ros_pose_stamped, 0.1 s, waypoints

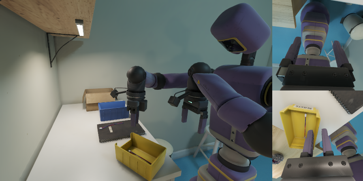R 448 -110 113, 1 0 -100, -66 -75 -1, 17. L 278 0 133, 0 0 -100, 0 -100 0, 68. Camera 608 317 349, -34 -91 -24, -94 35 3
right_pose: {position: {x: 0.4477, y: -0.1104, z: 0.1129}, orientation: {x: -0.935, y: 0.354, z: -0.003, w: 0.002}}
right_gripper: {position: 0.0170}
left_pose: {position: {x: 0.2775, y: -0.0003, z: 0.1329}, orientation: {x: -1.000, y: 0.000, z: 0.001, w: 0.000}}
left_gripper: {position: 0.0680}

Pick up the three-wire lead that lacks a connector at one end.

right_pose: {position: {x: 0.4444, y: -0.1889, z: 0.1093}, orientation: {x: -0.981, y: 0.194, z: -0.003, w: 0.000}}
left_pose: {position: {x: 0.2773, y: -0.0013, z: 0.1330}, orientation: {x: -1.000, y: 0.000, z: 0.001, w: 0.001}}
